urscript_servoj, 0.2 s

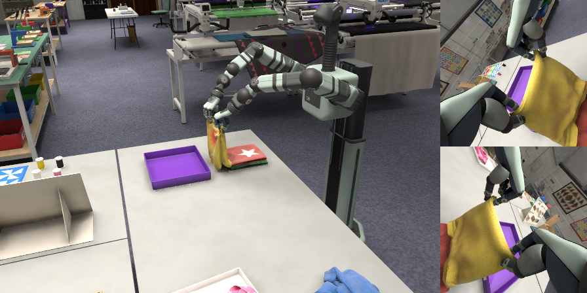R joints 123 15 47 77 28 -13 -50, 647 -62 213, 9 0 -100, 83 55 7, 0, tips 14 28 104, 15 43 105, 5 38 53, -8 36 47. L joints 121 19 56 79 37 -6 -48, 642 65 213, 9 -3 -100, -89 44 -9, 1, tips 9 -25 104, 15 -39 104, 5 -38 53, -9 -36 47. Torso joints 708. Base. Camera 1135 1559 893, -28 -86 -44, -95 32 -3
servoj([2.1539, 0.2676, 0.8241, 1.3429, 0.4945, -0.2220, -0.8680]) # right
rq_move(255) # right
set_thumb([0.014, 0.028, 0.104]) # right
set_index([0.015, 0.043, 0.105]) # right
set_middle([0.005, 0.038, 0.053]) # right
set_ring([-0.008, 0.036, 0.047]) # right
servoj([2.1054, 0.3280, 0.9738, 1.3847, 0.6505, -0.1020, -0.8338]) # left
rq_move(252) # left
set_thumb([0.009, -0.025, 0.104]) # left
set_index([0.015, -0.039, 0.104]) # left
set_middle([0.005, -0.038, 0.053]) # left
set_ring([-0.009, -0.036, 0.047]) # left
set_torso([0.708])
set_base([0.000, 0.000, 0.0000])

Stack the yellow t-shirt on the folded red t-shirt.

servoj([2.1627, 0.2860, 0.8250, 1.3994, 0.4929, -0.1675, -0.8553]) # right
set_thumb([0.014, 0.042, 0.098]) # right
set_index([0.017, 0.024, 0.096]) # right
servoj([2.0895, 0.3637, 1.0070, 1.4344, 0.6619, -0.0480, -0.8554]) # left
rq_move(255) # left
set_thumb([0.014, -0.043, 0.098]) # left
set_index([0.018, -0.022, 0.096]) # left
set_middle([0.005, -0.038, 0.052]) # left
set_torso([0.709])
